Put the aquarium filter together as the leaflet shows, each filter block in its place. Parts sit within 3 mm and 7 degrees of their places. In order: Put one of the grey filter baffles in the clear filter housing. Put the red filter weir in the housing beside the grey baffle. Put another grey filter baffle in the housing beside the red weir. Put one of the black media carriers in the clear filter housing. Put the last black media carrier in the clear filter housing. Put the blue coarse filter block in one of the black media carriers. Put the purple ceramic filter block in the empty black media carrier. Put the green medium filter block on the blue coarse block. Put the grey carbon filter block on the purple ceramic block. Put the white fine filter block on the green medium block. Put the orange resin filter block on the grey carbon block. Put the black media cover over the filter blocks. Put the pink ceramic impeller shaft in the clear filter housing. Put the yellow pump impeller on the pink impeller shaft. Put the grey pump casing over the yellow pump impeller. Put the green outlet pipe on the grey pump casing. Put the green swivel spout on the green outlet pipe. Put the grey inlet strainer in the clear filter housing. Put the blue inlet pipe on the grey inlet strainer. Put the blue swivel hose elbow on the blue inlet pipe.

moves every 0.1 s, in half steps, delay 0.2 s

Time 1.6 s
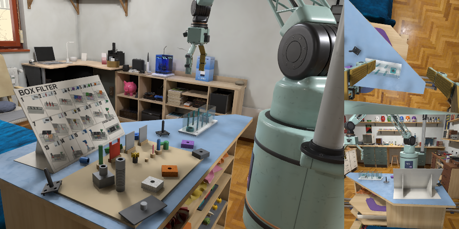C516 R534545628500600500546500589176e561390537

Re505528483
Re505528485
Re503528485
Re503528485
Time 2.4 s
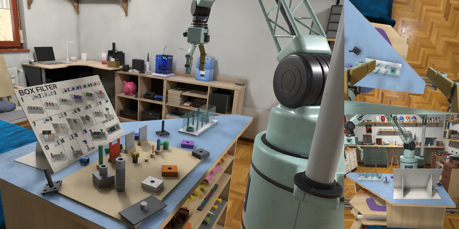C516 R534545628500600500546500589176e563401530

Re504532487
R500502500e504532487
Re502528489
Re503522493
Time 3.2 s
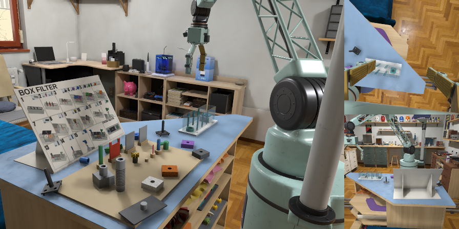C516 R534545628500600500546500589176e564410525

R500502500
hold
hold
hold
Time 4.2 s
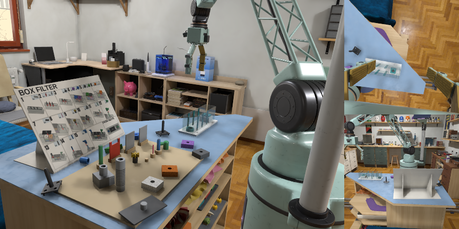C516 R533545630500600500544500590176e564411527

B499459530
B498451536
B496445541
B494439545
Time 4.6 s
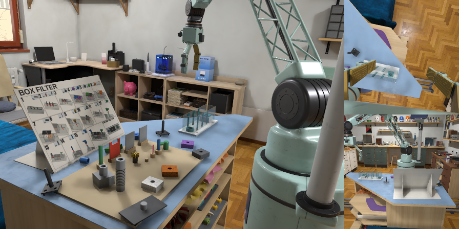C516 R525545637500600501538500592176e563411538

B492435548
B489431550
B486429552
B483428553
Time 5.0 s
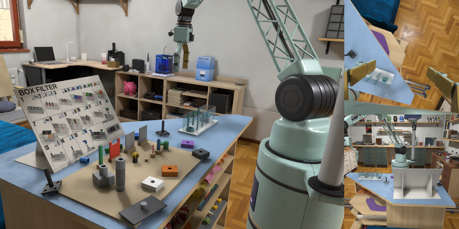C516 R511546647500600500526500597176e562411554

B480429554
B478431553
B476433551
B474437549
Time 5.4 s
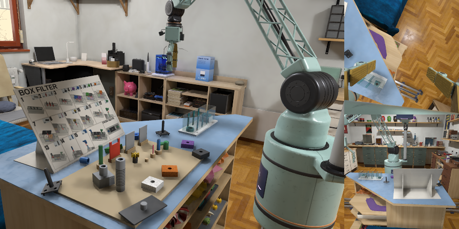C516 R498546655501600500511500599176e562411571

B474443546
B475449542
B477456537
B479462532
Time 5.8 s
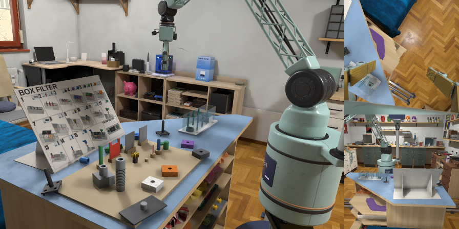C516 R488546659500600500497500600176e564411584

B481469527
B485477521
B490484514
B495492508
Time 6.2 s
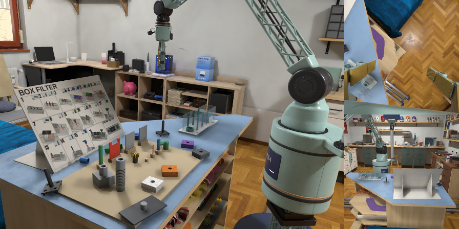C516 R484545660500600500488500599176e566411592

hold
hold
hold
hold
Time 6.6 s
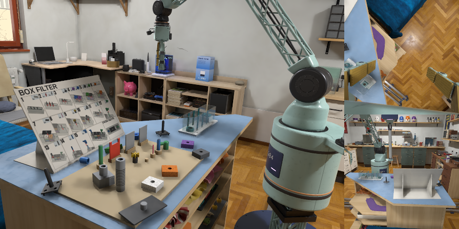C516 R482545660500600500486500599176e566411592

hold
R499502484500498500460
R497504462500494500460
R493508430500490500460
R489510408500486500460
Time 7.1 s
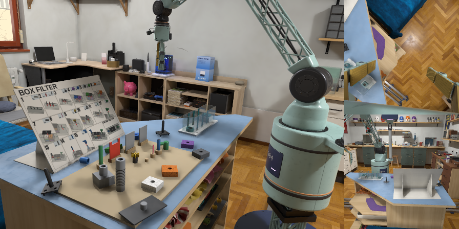C516 R482546656500600500485500599167e566410591

R488512390500484500460
R489510386500482500460
R488512384498482498460
R487512385498482498460
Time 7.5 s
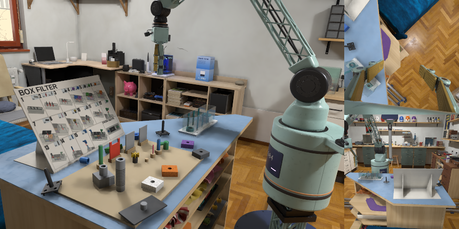C516 R480548639500600501476499597117e566405579

R486514383498480498460
R488514382498480500460
R488512382496480501460
R488512382496480501500
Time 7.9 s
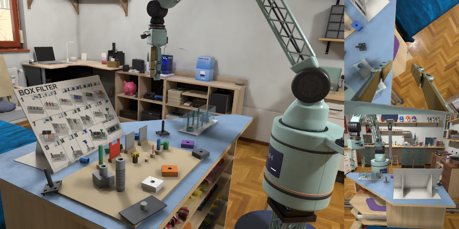C516 R477551612500600502461498592052e566401567

R486514383496478499500
R486514383496478499500
R486514383496480499500
R486512383496480501500
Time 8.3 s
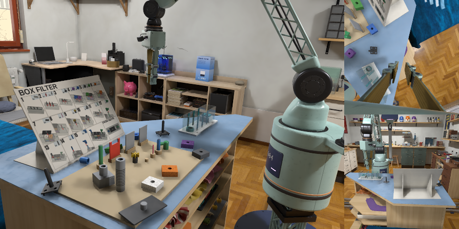C516 R475554591500600502449498586027e565399555

R486512383496480501500
R488514382496480501500
R486514383496478499500
R486514383496478499500
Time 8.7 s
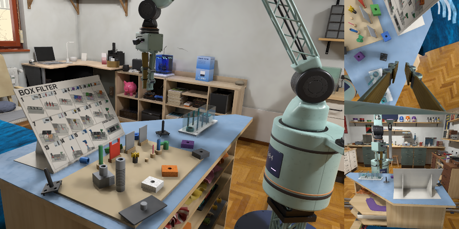C516 R473556567500600502437498578027e563398544

R487514385494480501500
R488514382494480501500
R488514382496480501500
R486514383496480499500
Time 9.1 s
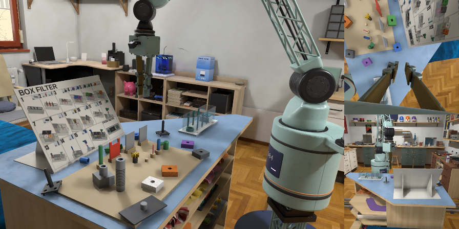C516 R470559543500600502426499568027e560399533

R487514385496482501500
R485516385496482501500
R487520388496482501500
R487522399496484499500
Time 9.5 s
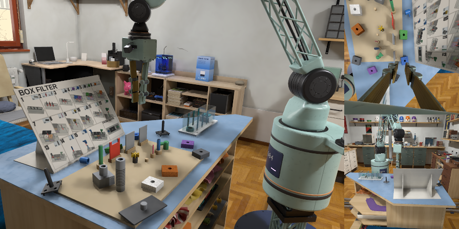C516 R468562519500600502418499557027e557401521

R491524418496488501500
R493522438496490501500
R495522464
R496520480496496501500
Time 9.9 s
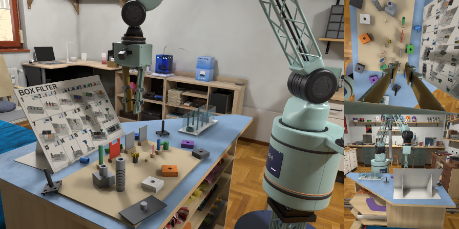C516 R466566499500600502412499548027e553405511

hold
hold
R498500502
R498500500498500500500
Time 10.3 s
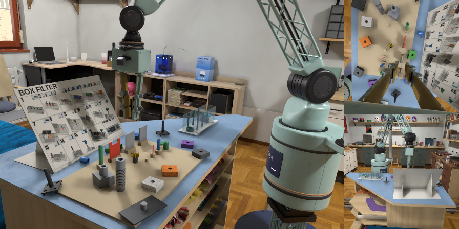C516 R465570495500600501411500545027e552406510

hold
hold
hold
hold
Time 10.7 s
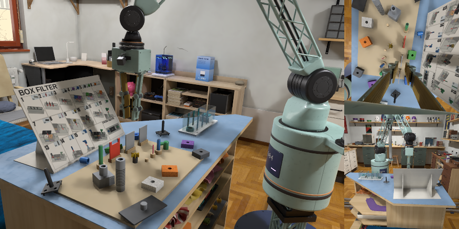C516 R465570495500600500411500545027e552406510

R500516500
R498534498
R495554497
R495560497
R498556498
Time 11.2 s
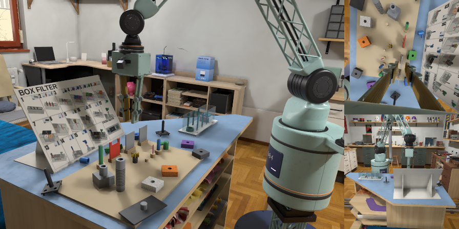C516 R464576495500600500411500545027e548409510

R500546500
R500538500
R500534500
R500530500
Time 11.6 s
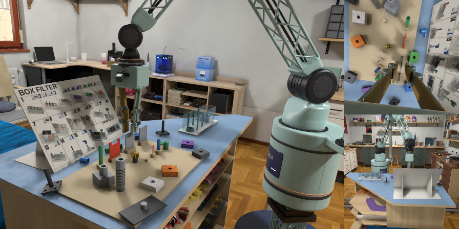C516 R464586495500600500411500545027e542414509

R500522500
hold
R500504500
hold
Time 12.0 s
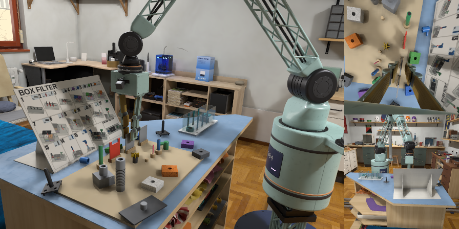C516 R464591495500600500411500545027e539416508

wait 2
R500500500500502500473
R500500500
R500500500500500500500
hold
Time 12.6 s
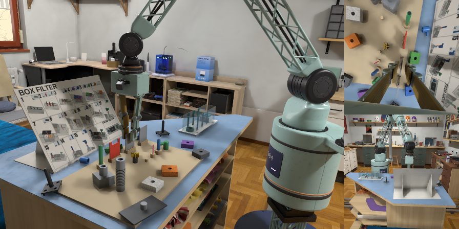C516 R464591495500600500411500546027e539416508

hold
hold
hold
hold
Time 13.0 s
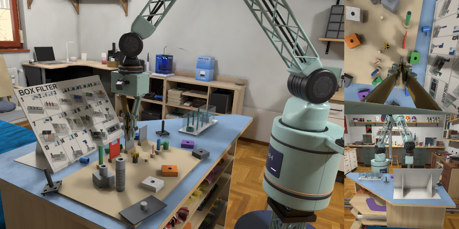C516 R464591495500600500411500546003e539416508

R500486500
R500472500
R500456500500504500500
R502450502500508500500
R508432509500518500500
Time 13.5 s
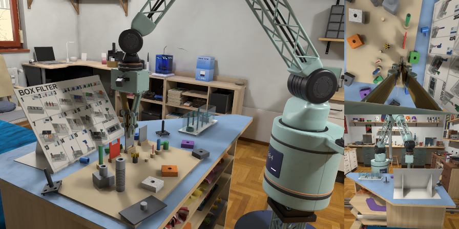C516 R464586495500600500412500547003e542413509

R515418517500528500500
R528412531500536498500
R540422541500538498500
R551440554502538498500
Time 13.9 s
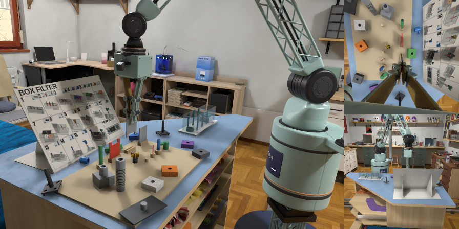C516 R468568500499600500424499565003e553405512

R556454561501540496500
R559468564501540496500
R564476567501538496500
R564486567502538498500
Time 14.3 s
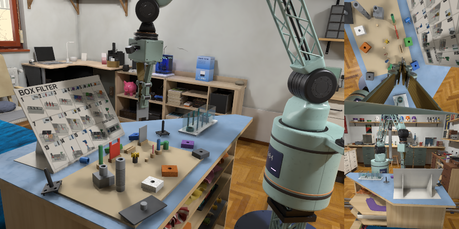C516 R478560510499600499442500581003e566396519

R562494568501538496500
R562498568501538496500
R562500568503538495500
R564504567504540497500
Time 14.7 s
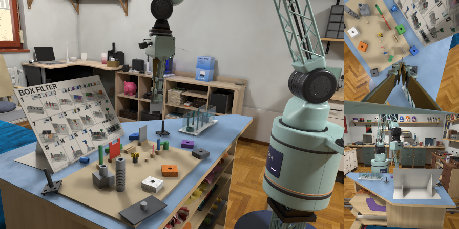C516 R491557524499600499466501594003e576390526

R564506567504540497500
R564508569504538497500
R564508569504538497500
R564508569504538497500
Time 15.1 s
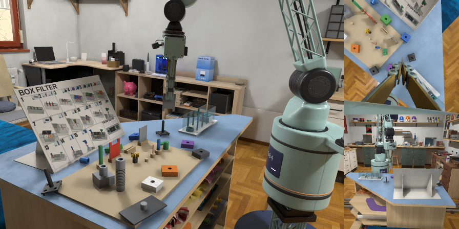C516 R504558538499600499493501600003e584387532

R564508569502538498500
R566508571501538496500
R567510573503540495500
R564514569503536495500
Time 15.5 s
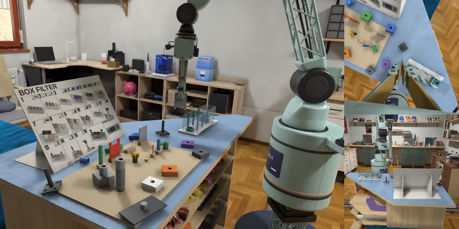C516 R517560552499600498521502598003e591384539

R559518564504532497500
R548522552504526497500
R536524540506522497500
R521524523506514497500
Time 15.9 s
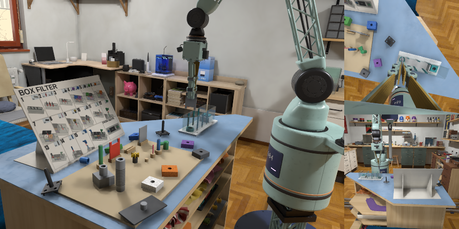C516 R529563565499600498543503590003e596383545

R508522511504506497500
R502512502
hold
hold
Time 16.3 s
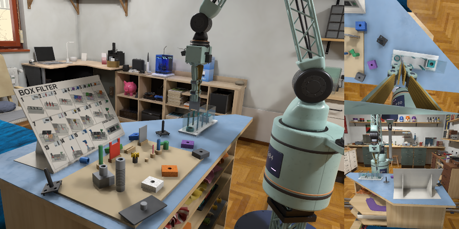C516 R531567568500600500549500587003e593384546

hold
hold
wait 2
R500502500502502502500
R500504500505502507500
